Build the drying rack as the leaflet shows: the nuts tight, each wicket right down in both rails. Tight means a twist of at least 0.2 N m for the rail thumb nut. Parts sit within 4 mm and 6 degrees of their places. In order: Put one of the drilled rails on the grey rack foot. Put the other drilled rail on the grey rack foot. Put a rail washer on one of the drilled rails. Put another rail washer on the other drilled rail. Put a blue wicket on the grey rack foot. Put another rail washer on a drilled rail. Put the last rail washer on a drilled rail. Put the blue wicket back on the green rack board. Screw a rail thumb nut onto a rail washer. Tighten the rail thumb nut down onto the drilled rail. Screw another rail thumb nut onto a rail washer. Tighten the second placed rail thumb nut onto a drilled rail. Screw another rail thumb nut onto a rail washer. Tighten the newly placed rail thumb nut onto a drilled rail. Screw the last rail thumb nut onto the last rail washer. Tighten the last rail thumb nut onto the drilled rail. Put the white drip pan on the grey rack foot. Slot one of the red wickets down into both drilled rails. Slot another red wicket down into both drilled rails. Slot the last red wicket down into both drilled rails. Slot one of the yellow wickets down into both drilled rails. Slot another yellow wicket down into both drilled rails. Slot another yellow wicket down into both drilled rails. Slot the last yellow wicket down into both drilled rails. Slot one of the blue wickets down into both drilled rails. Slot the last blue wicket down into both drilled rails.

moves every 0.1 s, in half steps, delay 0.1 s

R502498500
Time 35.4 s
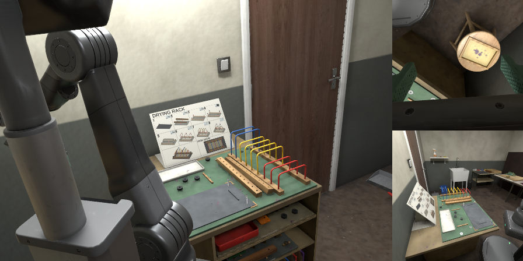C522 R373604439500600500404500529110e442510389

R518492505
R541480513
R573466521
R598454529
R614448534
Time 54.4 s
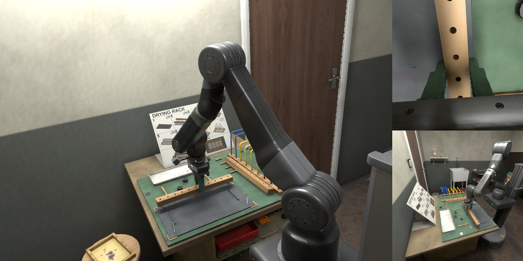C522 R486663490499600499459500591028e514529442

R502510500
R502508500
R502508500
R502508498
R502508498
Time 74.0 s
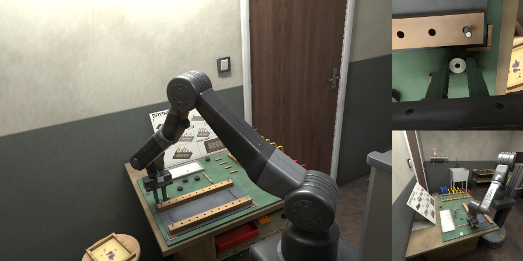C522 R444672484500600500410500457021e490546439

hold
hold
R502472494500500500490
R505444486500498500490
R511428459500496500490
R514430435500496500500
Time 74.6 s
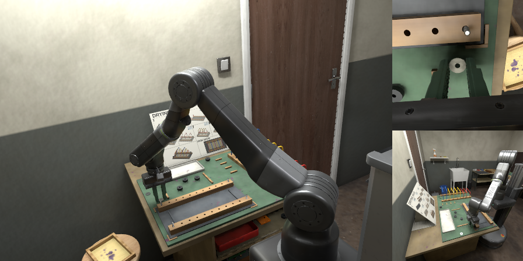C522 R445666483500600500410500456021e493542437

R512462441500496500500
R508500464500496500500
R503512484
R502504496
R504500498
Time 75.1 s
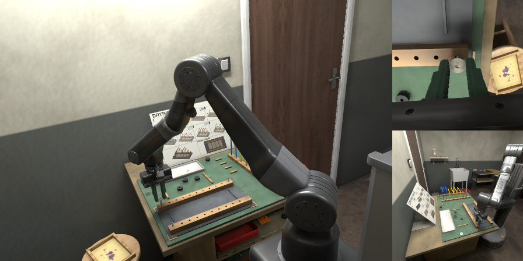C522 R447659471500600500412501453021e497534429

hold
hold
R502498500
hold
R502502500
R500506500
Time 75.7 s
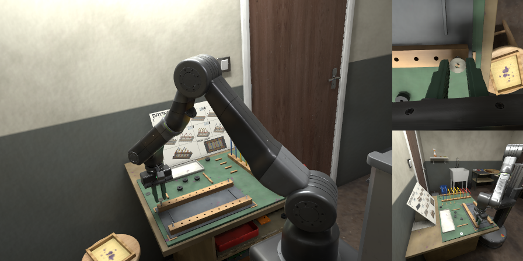C522 R447659471500600500412500453021e497534429

R500506500
R502504498
R502504498
R502508500
R502508500
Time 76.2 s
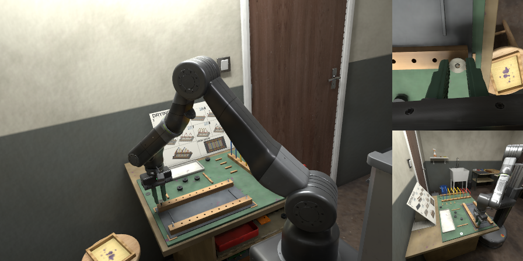C522 R447661471500600500412500453021e496535429

R502508500
R502508498
R502508498
R502508500
R502508500
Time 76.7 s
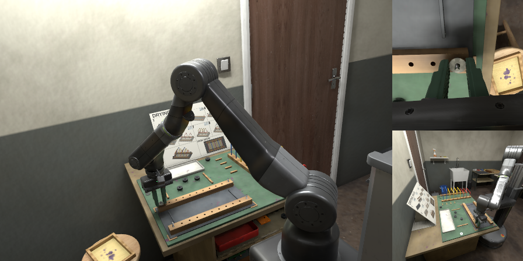C522 R447664472500600500412500453021e494537430

hold
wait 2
R502498500500500500515
R502498500500500500508
hold
hold
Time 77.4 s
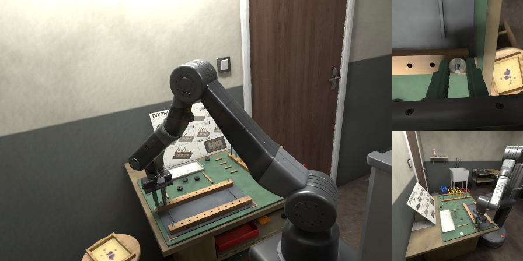C522 R447665472500600500412501453024e494537430

hold
hold
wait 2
R500476502
R495456512500494500500
R477454543500478500500
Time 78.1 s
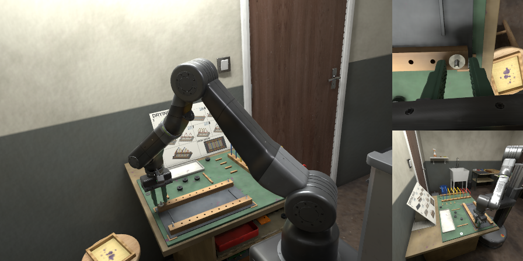C522 R446662472500600500412501453029e495537430

R455466573500464500504
R446482590500458500500
R444498592500456500500
R446520587500458500497
R453536575500462500500
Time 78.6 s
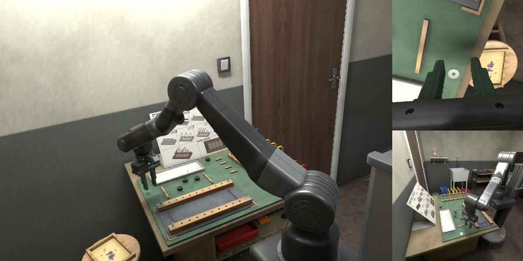C522 R433657494501600500434500425033e491545439

R471542546502476502500
R491540519502490502500
R500522504
R502506500
hold
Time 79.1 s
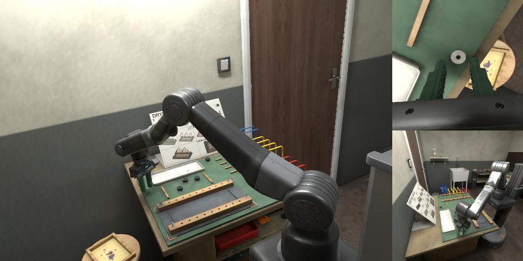C522 R427666503500600500447500415030e484559447

hold
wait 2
R502500498
R502506498
R502510496
R502510496
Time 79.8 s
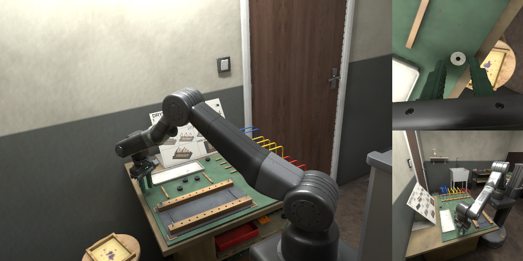C522 R427667502500600500447501416030e484559447

R502508498
R502510498
R502510498
R502508498
R502506500
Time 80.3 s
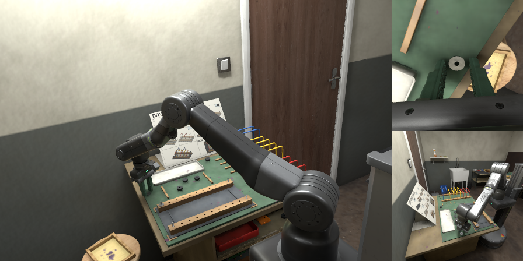C522 R427671502500600500447501416030e483561447

R502508500
R502508500
R502506500
R502498500
hold
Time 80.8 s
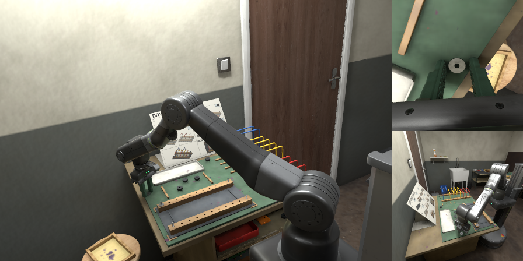C522 R427672502500600500447500415030e482562448

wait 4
R502498498500500500497
hold
hold
hold
R504498500500500500497
hold
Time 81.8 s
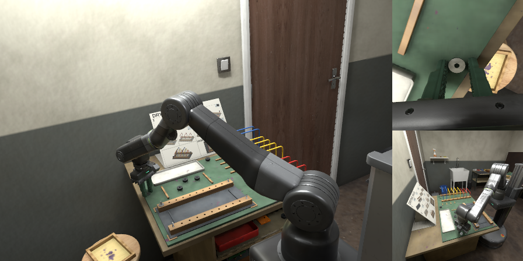C522 R427672502500600500447501416024e482562447

R502498498500500500497
R502498498
R502498500500500500497
hold
hold
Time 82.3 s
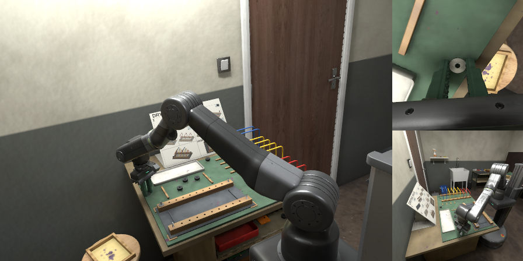C522 R427672502501600500447501416020e482562448

R502498498
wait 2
R504468496500500500490
R509438489500498500490
R523424461500496502490
R539428430500496500500
R550448407500494500500
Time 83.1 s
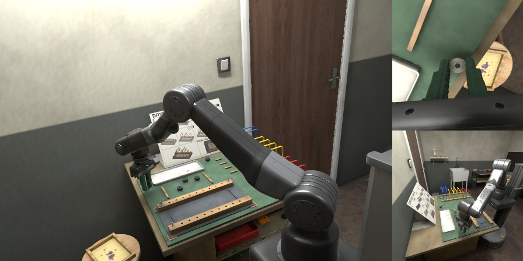C522 R429662498500600500448500415020e486553444

R558474392500492500500
R564490388500492498500
R566494386498492498500
R566496388498492500500
R564496388498492500500
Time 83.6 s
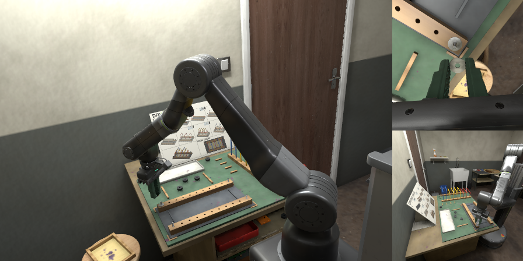C522 R445654469501600501454501411019e498532426

R562500388498492500500
R557508394500492500500
R544520421500494500500
R527526454
R513520481
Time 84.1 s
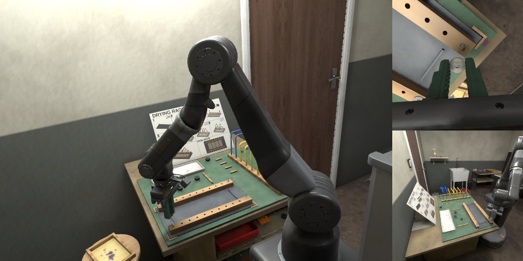C522 R460656441500600501460501408019e507523412

R504508496
hold
hold
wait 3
R502500500
R502504502500498498500
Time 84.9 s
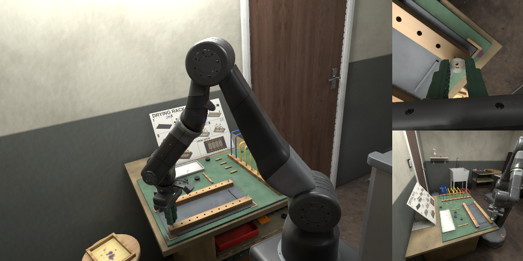C522 R462659439500600500460500408019e505523411

R502506504
R500506502
R502506500
R502508500
R502508500
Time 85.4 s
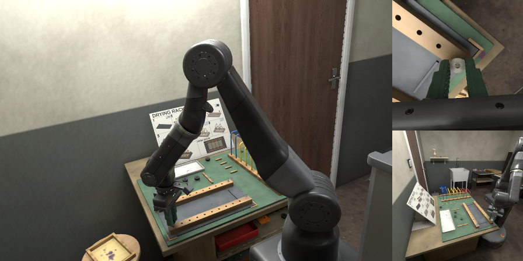C522 R461661440501600500461501408019e504525412

R502508500
R502508498
R502510500
R502510500
R502508500
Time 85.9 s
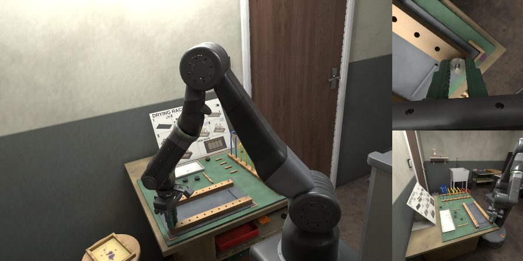C522 R461663439501600500461501408019e502526412

R502506498
hold
R502500500
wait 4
R502500500
hold
hold
R502500500500500500514
R502500500500500500510
hold
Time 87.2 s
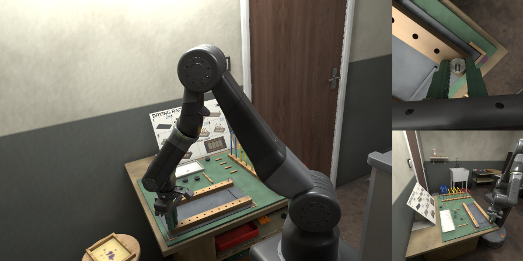C522 R462665440501600500461501408019e500527413

hold
hold
hold
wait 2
R502474500500506502500
R504442502500512502500
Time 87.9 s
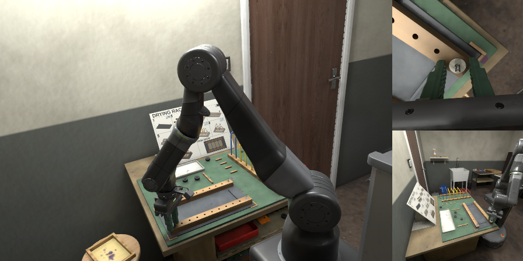C522 R462665440501600500461501408029e500527413

R509412511500524500500
R512394523500538500500
R525396544500548500500
R538412565500552500500
R548440584500552500500
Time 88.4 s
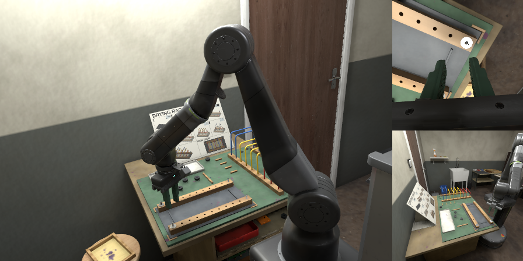C522 R464642445500600500437500423029e519516411

R556464596500552500497
R557480604500550498500
R557486604500548498500
R559490606500546500500
R559490608502546500500
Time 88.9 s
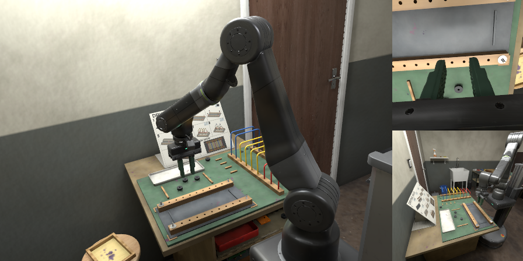C522 R479632471501600499408500462029e528514419

R559490606502546498500
R559492606502546498500
R559492606502548498500
R559492606502548500500
R559490606500546500500
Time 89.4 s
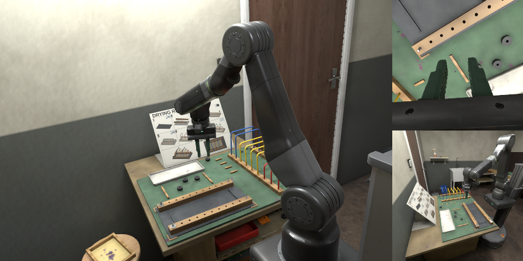C522 R494629501500600499400501506026e530518434

R559490606500546500500
R559490606502546498500
R559488606502546498500
R557486604502546500500
R559486604502546500500
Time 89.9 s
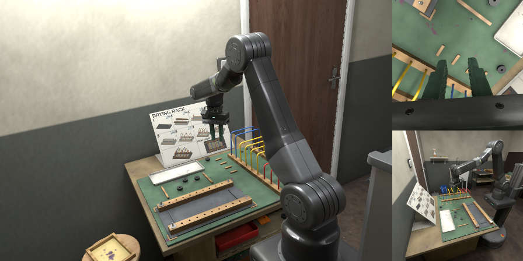C522 R509627529500600499411501545026e533526452

R559488604502548500500
R557490602500548500500
R555494602500546498500
R553500598502542498500
R539512571502532500500
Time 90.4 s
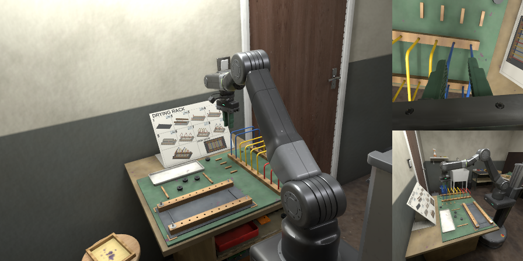C522 R525624558500600499440501580026e538541472

R523520542502520500500
R509514517
hold
hold
hold
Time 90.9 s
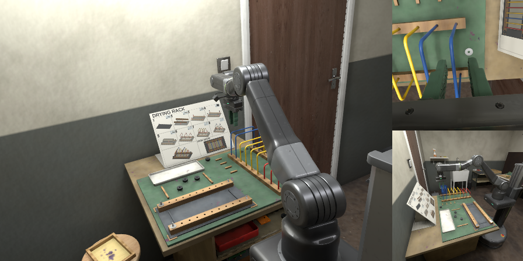C522 R533627573500600499458501591026e540551481

R500498498
R498498498
R498496496
hold
hold
hold
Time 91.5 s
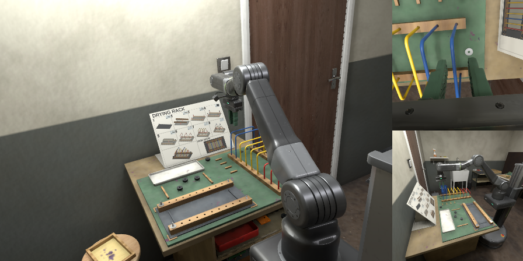C522 R532627572500600500458500591026e540551481

R500520498500502500500
R500540496
R500546496
R500538496
R500524496
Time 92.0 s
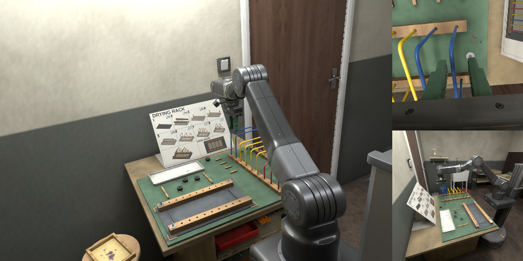C522 R533635572500600499459501591026e539552482

R500512496
hold
R500500498
R500498498500500502474
hold
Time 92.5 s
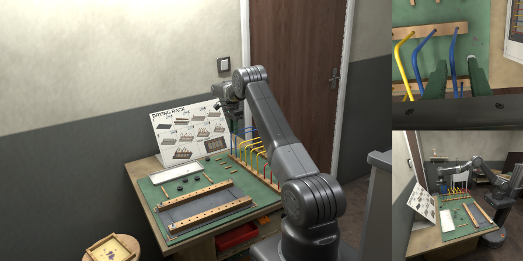C522 R533638572500600499459501591026e539553482

R500498500
hold
hold
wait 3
R500472496
R498444494
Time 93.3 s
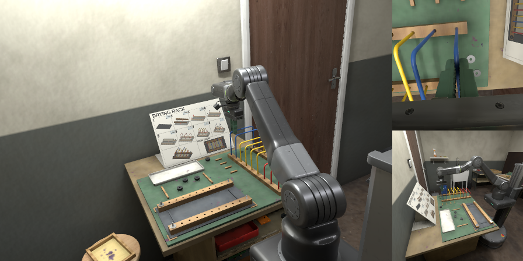C522 R533638572499600499459500591005e539554483

R495414486502492500500
R492400473500482498500
R484406447500466498500
R475426420500450500500
R471452402500440500500
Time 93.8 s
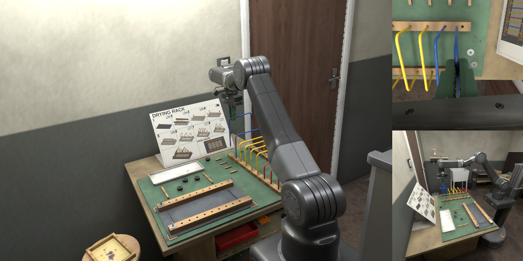C522 R531619568500600500450500587005e540543474

R469476392500434500500
R468492386498430500500
R468496384498430498500
R466498385500430498500
R466498385500430500500
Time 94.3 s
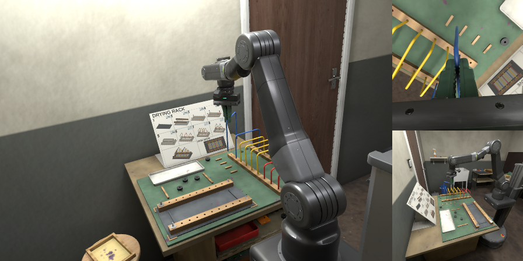C522 R522610536500600500406500535005e540523449

R468498386500432500500
R468496386500438500500
R468496386498454500500
R468498386498468500500
R468500386500478500500
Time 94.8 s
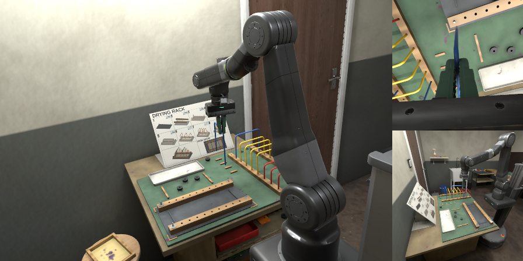C522 R513610508500600501402501480005e543512426

R468500384500486500500
R468508388498490502500
R469522394498490502500
R474552410500492500500
R479574432500494500500
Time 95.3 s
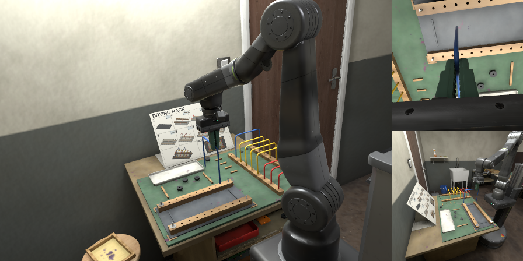C522 R503613473500600501408501461005e550508408

R488572463
R497556488
R500530498
R500510500
hold
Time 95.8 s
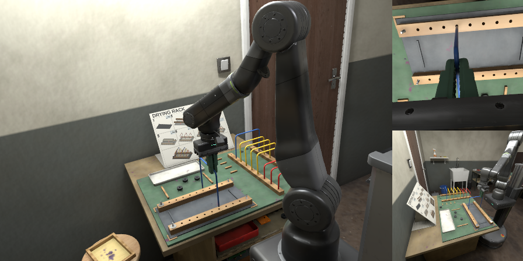C522 R500629464501600501409501459005e544509410

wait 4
R502500500
hold
hold
hold
R502502500
R502506500
R500508498
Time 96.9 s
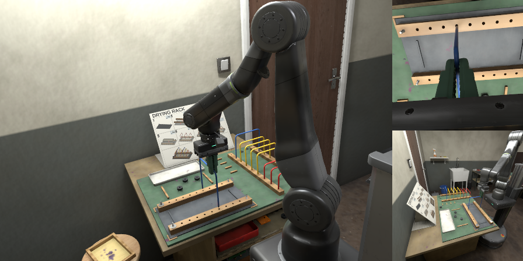C522 R501629464500600501409501459005e544509410

R500506498
R500506500
R502508500
R502510500
R500510500
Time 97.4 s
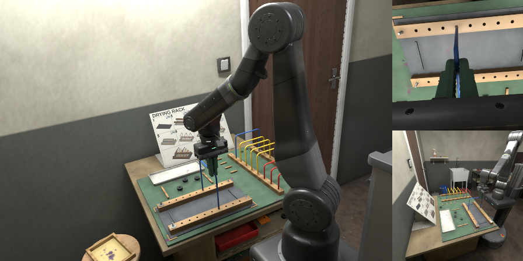C522 R500632464501600500409501459005e543509411

R500508498
R502508498
R502510500
R502510500
R500510500
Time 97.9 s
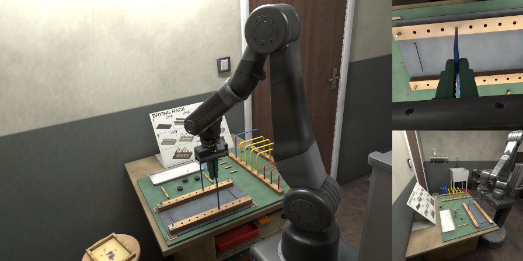C522 R501635464500600501409501459005e541510412

R500510500
R502508500
R502504498
hold
hold
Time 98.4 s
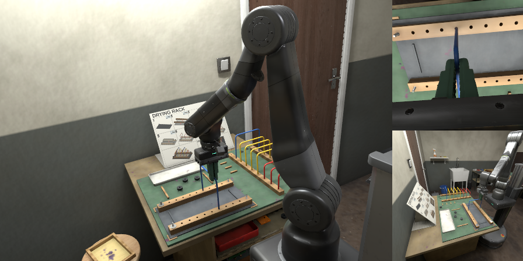C522 R500636464500600501409501459005e539510414

R500500500
hold
hold
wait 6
R500500500500500500515
hold
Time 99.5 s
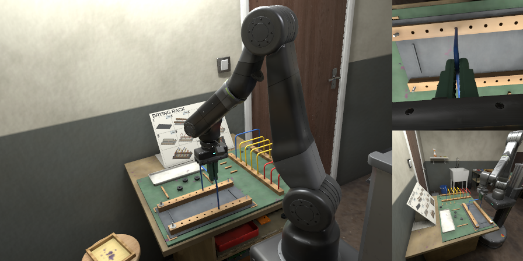C522 R500636464501600501409501459005e539510414

hold
hold
hold
hold
hold
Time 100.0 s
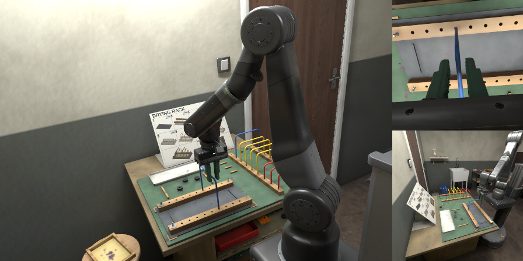C522 R500637464501600501409501459020e539510414

R504472498500498500500
R506442500500496500500
R509412511500492502500
R512396527500486500500
R523400552500484500500
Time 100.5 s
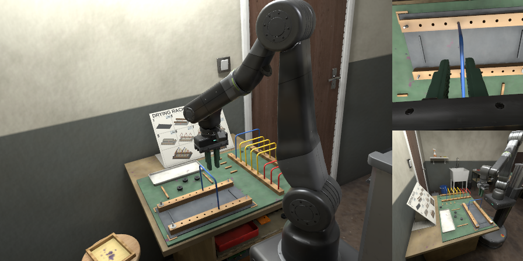C522 R501622466500600501411500454020e547508408

R531418576500484500500
R537450599500484500500
R543478611500484498510
R546494615500484498500
R546498617500484498500
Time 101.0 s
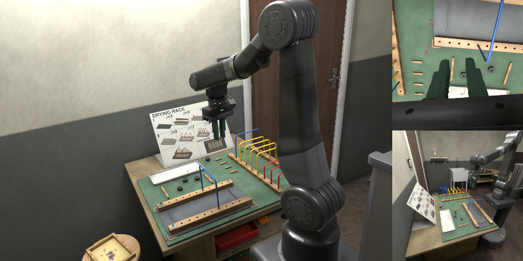C522 R511606490500600500419500441020e549508412

R546500617500486500500
R548502618500486500500
R548502618502486498500
R546502615502486498500
R546500615502486500500
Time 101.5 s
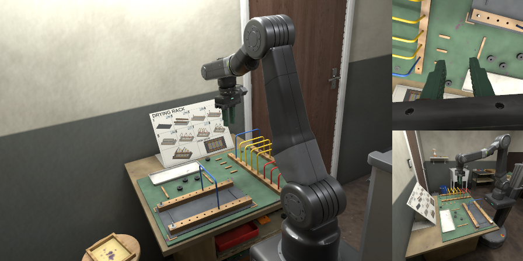C522 R524606523500600500428500430030e544515435

R546500617502486500500
R546502615502486500500
R546502613500486500500
R546500611500486498500
R545502609502486498500
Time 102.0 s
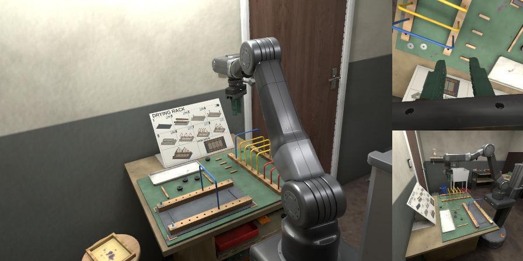C522 R535606552500600499437499422030e544530462

R541508601502486500500
R538516595502486500500
R532540584502488500500
R527572572502488500500
R522598556502488500500
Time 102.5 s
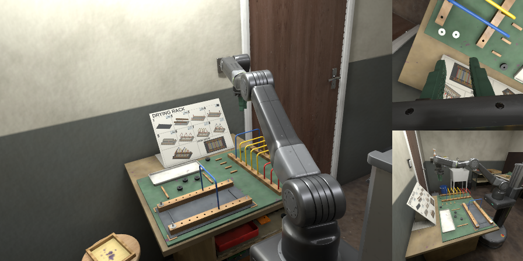C522 R547613582500600500449500414030e546559488

R515612537502490500500
R510618525500492500500
R505622518500492500500
R503624514502494500500
R502618506502494500500
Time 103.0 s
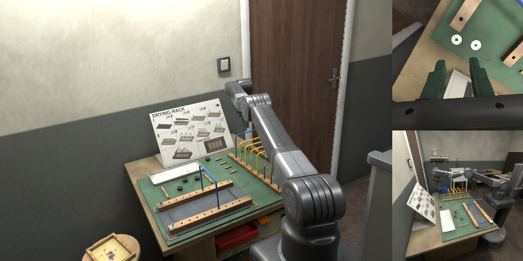C522 R551646591500600500457499410030e547583499

R502598502
R500574500500496498500
R500544498
R498516496502500500500
hold
